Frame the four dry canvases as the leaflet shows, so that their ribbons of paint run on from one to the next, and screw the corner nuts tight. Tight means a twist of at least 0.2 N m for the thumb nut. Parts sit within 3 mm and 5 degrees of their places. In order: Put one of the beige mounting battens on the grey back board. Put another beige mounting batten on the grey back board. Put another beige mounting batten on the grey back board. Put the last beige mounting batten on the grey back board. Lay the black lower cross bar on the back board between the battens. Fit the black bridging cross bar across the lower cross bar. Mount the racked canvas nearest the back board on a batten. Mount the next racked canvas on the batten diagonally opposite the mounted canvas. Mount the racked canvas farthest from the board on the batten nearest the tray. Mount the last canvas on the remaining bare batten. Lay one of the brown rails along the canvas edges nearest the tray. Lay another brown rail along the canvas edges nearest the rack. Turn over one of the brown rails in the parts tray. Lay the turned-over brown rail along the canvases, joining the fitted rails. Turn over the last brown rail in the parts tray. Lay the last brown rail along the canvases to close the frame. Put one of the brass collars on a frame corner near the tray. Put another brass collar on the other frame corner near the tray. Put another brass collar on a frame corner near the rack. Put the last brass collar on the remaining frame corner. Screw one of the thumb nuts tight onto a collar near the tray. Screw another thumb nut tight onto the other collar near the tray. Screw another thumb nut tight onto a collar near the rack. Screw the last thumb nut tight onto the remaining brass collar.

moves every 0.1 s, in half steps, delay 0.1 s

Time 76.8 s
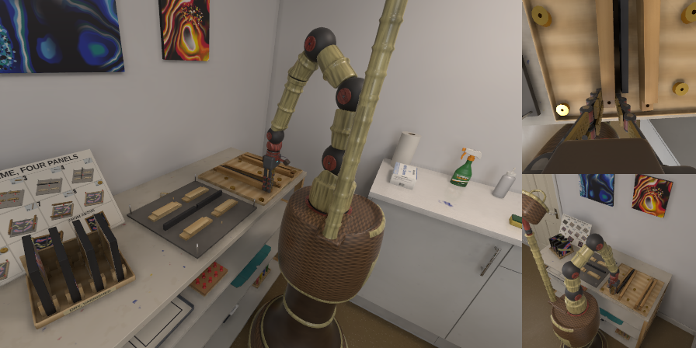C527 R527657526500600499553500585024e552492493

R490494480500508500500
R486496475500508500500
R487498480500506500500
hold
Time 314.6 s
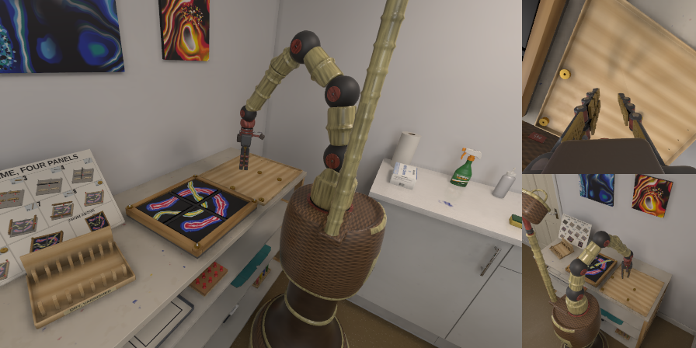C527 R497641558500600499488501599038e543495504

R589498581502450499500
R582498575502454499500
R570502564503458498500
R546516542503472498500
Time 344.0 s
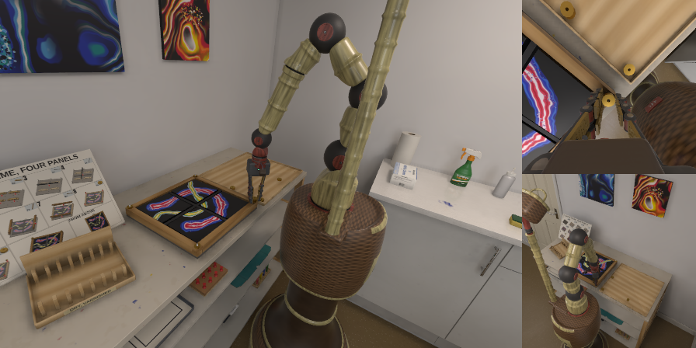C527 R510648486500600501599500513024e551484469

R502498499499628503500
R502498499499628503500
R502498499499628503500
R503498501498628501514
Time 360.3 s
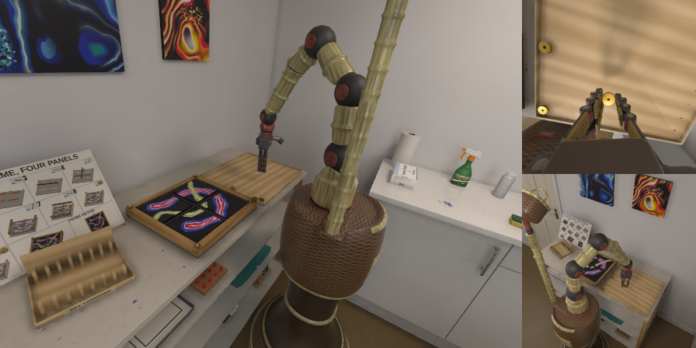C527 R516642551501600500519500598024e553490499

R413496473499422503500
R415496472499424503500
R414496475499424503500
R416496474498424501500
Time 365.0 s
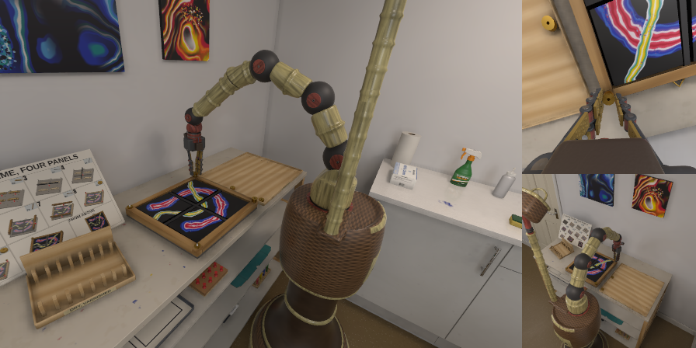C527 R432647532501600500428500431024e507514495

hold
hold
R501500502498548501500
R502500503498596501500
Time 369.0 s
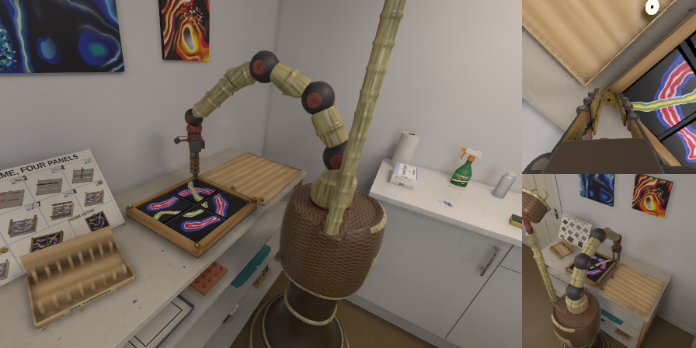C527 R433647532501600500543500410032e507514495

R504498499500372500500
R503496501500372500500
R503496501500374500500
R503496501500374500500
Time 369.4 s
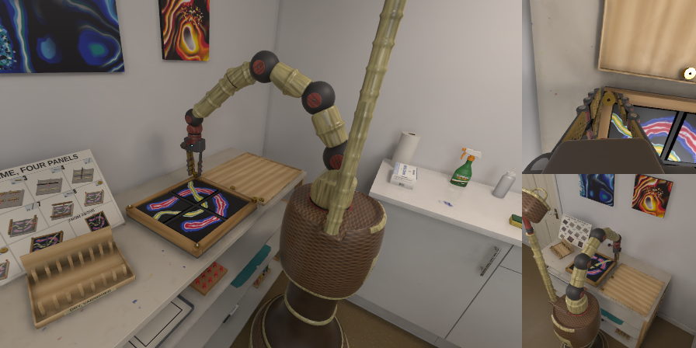C527 R432647532500600501599500487032e508514494

R503498501500374500500
R503498501500372500500
R503498501500372500500
R503496501500374500500
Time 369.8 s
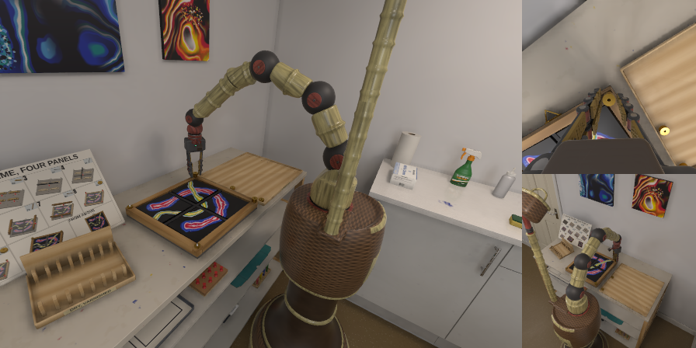C527 R432648532500600500580500560032e508514494

R503496501501374502500
R503496501501374502500
R504498499500372500500
R503498501502372499500
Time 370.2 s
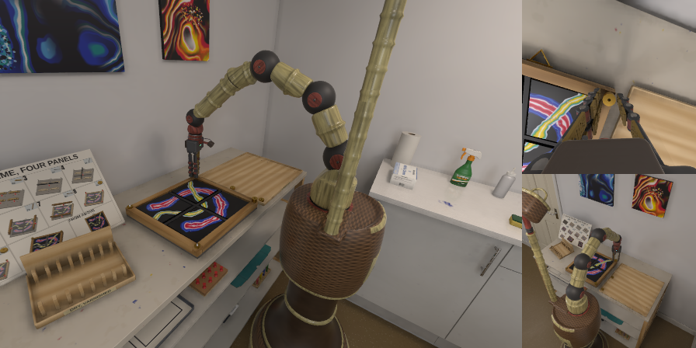C527 R433648532499600500495500600032e508514495

R503498501502372499500
R503496501500374500500
R503496501500374500500
R504496502500374500500
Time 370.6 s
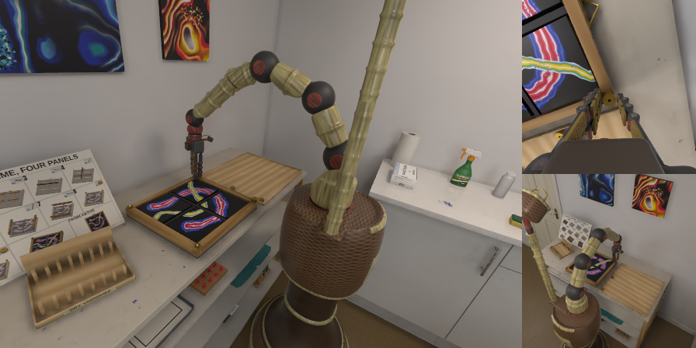C527 R433648532500600499420500560032e508514495

R503498501501372502500
R503498501501372502500
R503498501500372500481
R503496501502374499500
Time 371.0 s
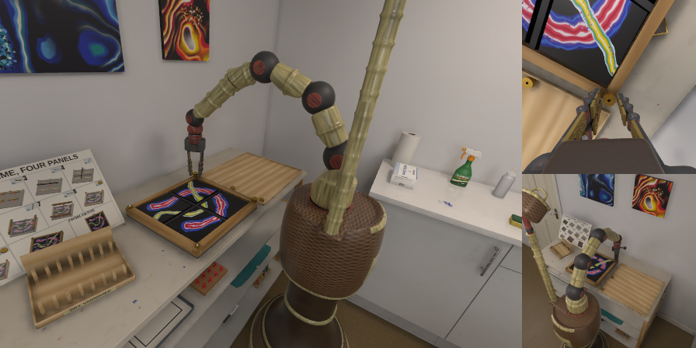C527 R433648532500600499403500476032e508514495

R503496501500382500500
R504496499500422500500
R504496499500474500500
R503496501500542500500
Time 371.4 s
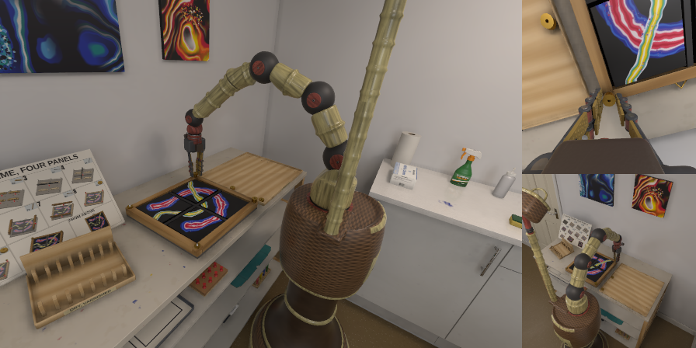C527 R432648532501600500430500429025e507514495

R506496501500594500500
R506496501498622501500
R506496501500628500500
R506496501500628500500
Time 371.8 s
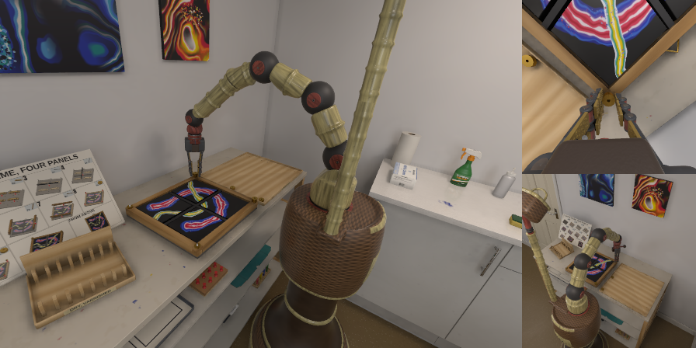C527 R432648532500600499400500493024e508514495

R506496501500628500500
R506496501498628501500
R506496501498628501500
R504496499498628501500
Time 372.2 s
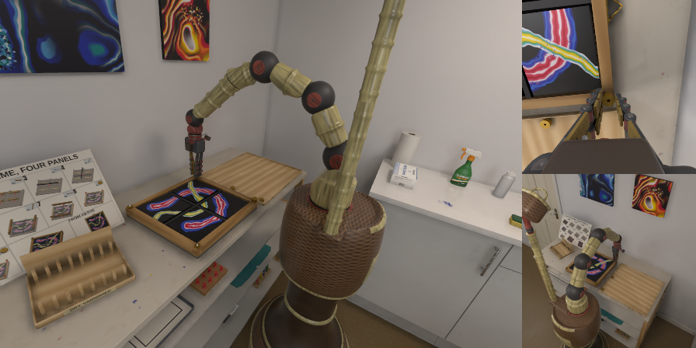C527 R432648532499600499431500572024e508514495

R504496499500628500500
R504496499500628500500
R504496499498628501500
R504496499498630501500
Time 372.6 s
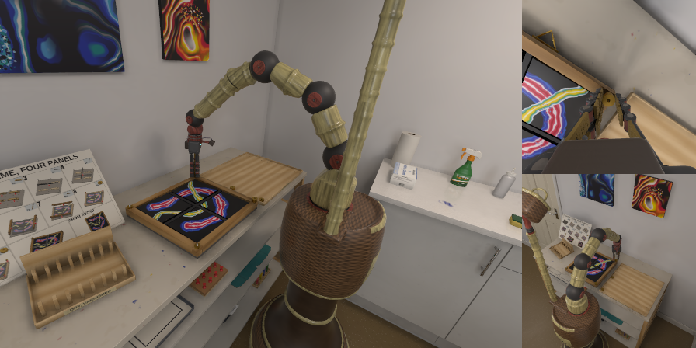C527 R432648532499600500511500599024e508514495

R504496499498630501500
R504496499498628501500
R504496499498628501500
R503496501498628501500
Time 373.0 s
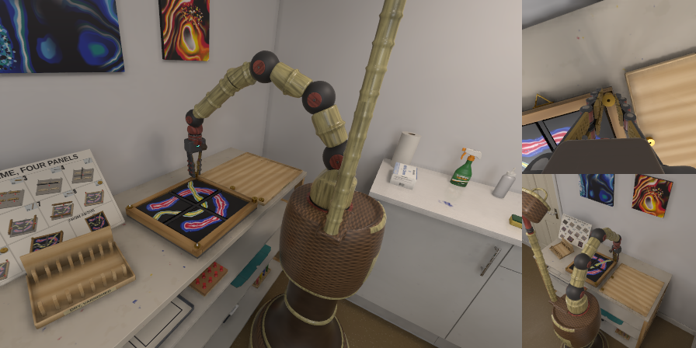C527 R433648532500600501577499563024e508514494

R503496501498628501500
R503496501499628503500
R503496501499626503500
R503496501499626503500
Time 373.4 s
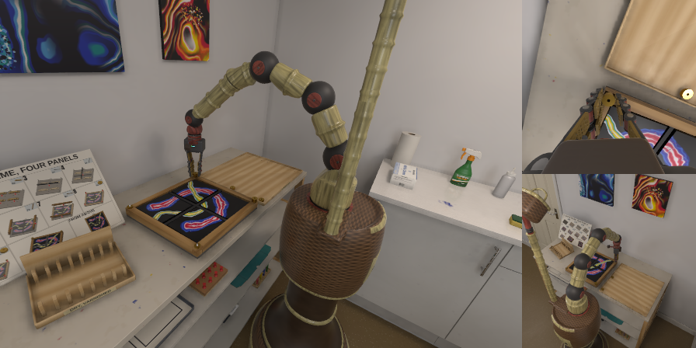C527 R433648532501600501598499480024e507514494

R503496501499626503500
R503496501499628503500
R503496501501628502514
R503496501500628500509
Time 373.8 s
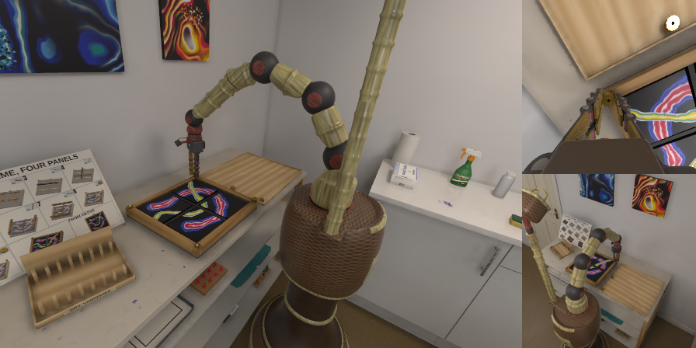C527 R433648532501600500548500412024e507515495

R503496501500618500500
R504496502501578502500
R504496502501534502500
hold
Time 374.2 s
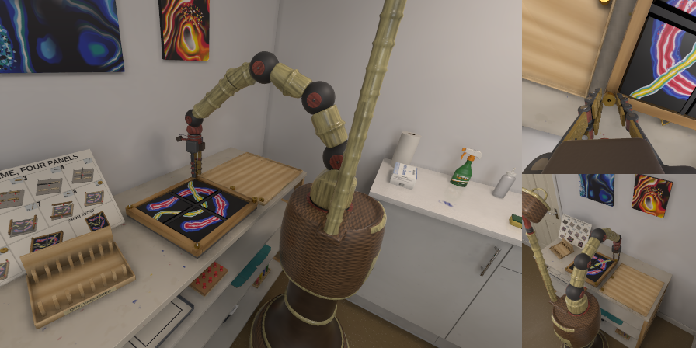C527 R433648532501600500482500402032e507515495

hold
R502498499
hold
hold
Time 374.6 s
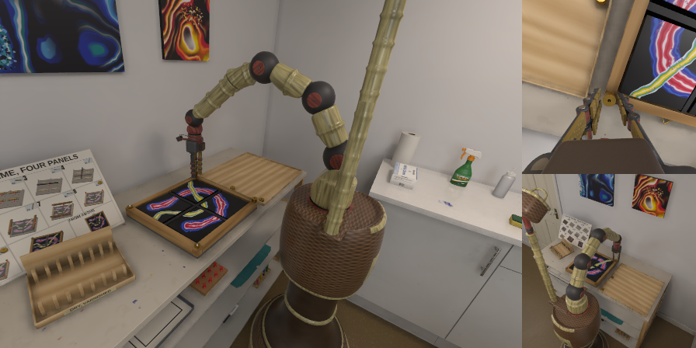C527 R433648532501600500482500402033e507515495

hold
R503496501500450500500
R503496501500402500500
R503496501500374500500
R503496501500374500500
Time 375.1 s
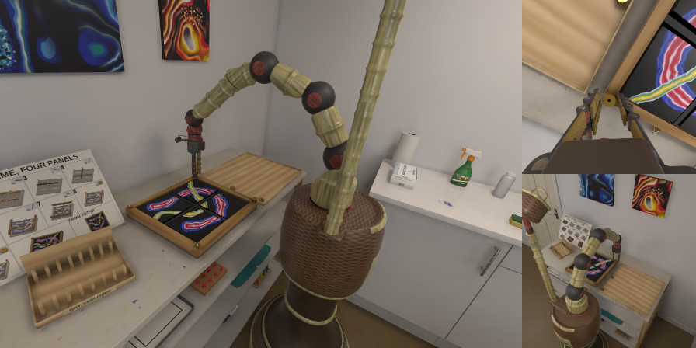C527 R433648532501600500513500401033e507515495

R503496501500374500500
R503496501500374500500
R504498499500372500500
R504498499502372499500
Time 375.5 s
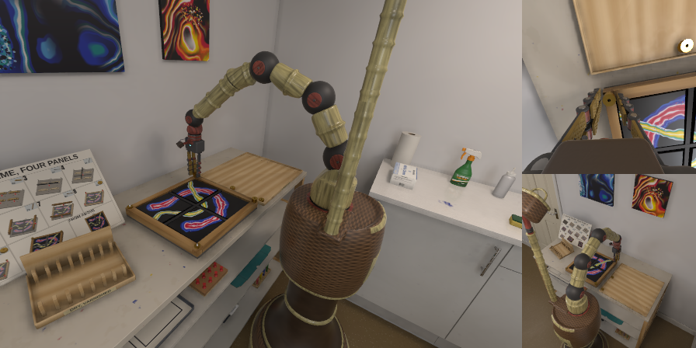C527 R432648532500600500584500446033e508514494

R503496501502374499500
R501496502500374500500
R504496502500372500500
R504498502500372500500
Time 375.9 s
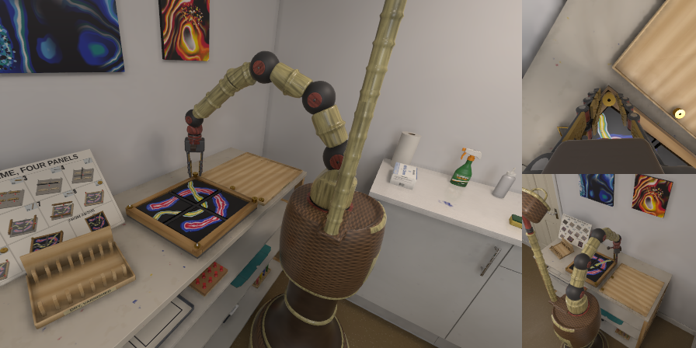C527 R432648532500600500591500541033e508514495

R503496501500374500500
R502496499500374500500
R503496501500374500500
R503496501501372502500
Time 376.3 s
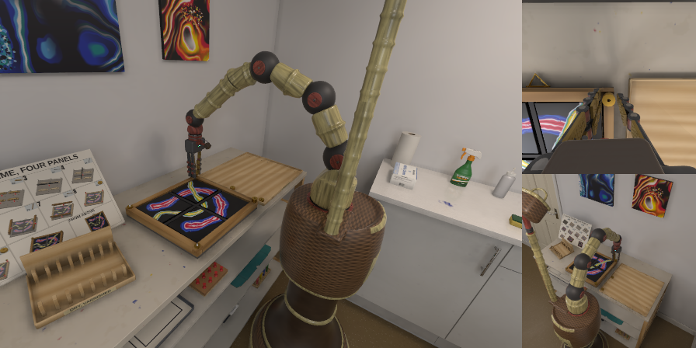C527 R433648532500600500537500593033e508514495

R503496501501372502500
R504496499502374499500
R503496501502374499500
R503496501500374500500
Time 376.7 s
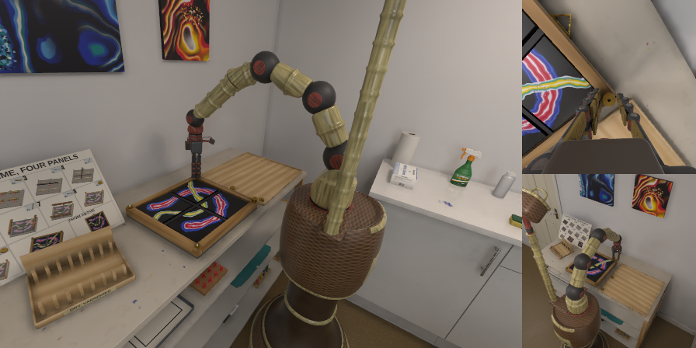C527 R433648532500600500453500588033e508514495

R503498501500372500500
R503498501500372500500
R503496501501372502500
R503496501501374502480
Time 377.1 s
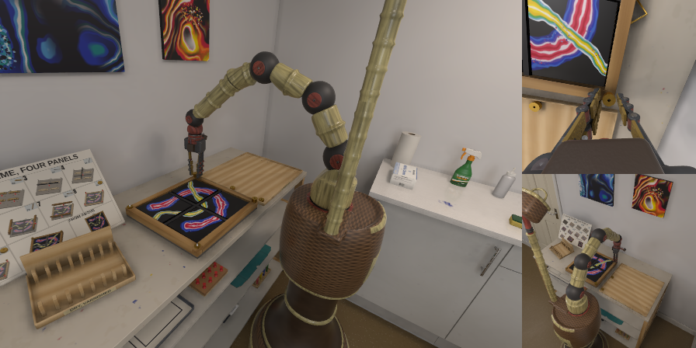C527 R433648532500600499402501520033e507515495

R504496499500374500500
R504498499502382499500
R503496501500422500500
R503496501500474500500
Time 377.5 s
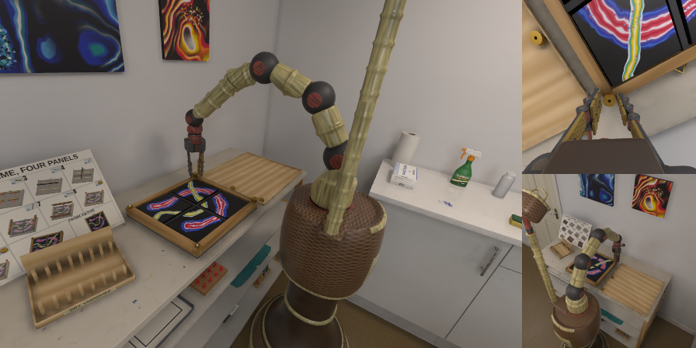C527 R433648532501600500426500432032e507515495

R503496501500542500500
R504496502500594500500
R504496502498622501500
R504496502498628501500
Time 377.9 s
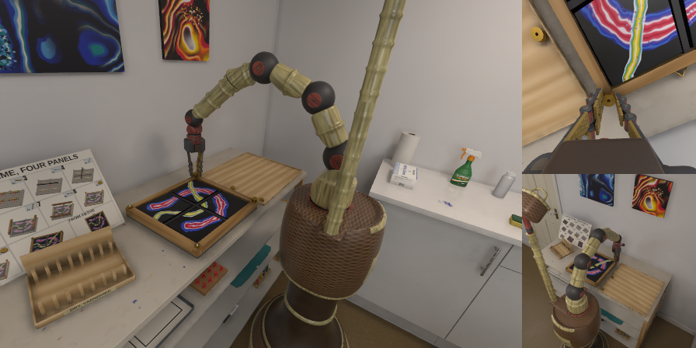C527 R432648532501600499408500461024e507515495

R504496502500628500500
R506496501500628500500
R506496501500628500500
R506496501500628500500
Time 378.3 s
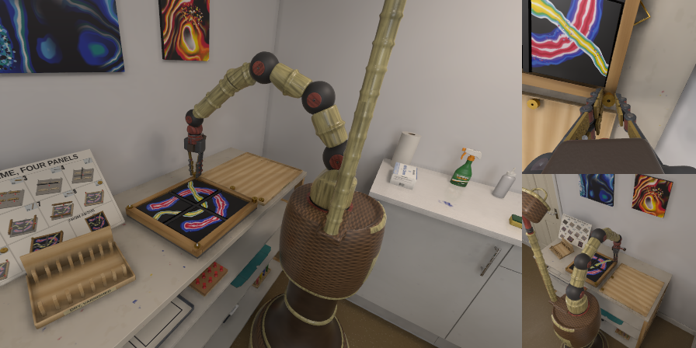C527 R432648532500600499407500536024e508515495

R506496501500628500500
R506496501500628500500
R504496499498628501500
R504496499498628501500
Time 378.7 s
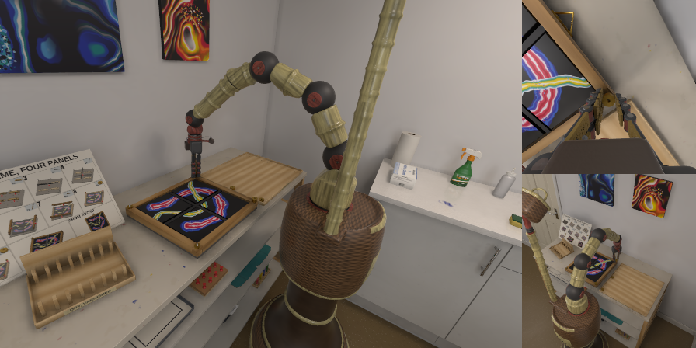C527 R432648532500600500469500595024e508514495

R504496499498628501500
R504496499498628501500
R504496499498628501500
R504496499498626501500
